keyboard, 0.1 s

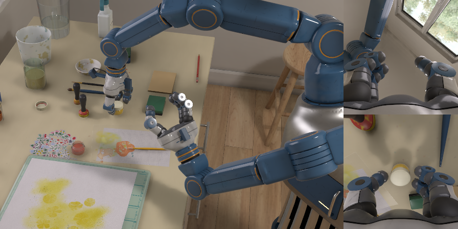R -122 1104 1420, 0 100 0, 38 0 92, 46, tips 0 -35 116, 15 33 117, -15 33 117. L 22 903 1150, -48 -67 57, -82 11 -56, 52, tips 0 38 116, 15 -37 117, -15 -36 118. Camera 1142, 3 63 78, 100 -5 0

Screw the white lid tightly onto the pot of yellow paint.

R> q2
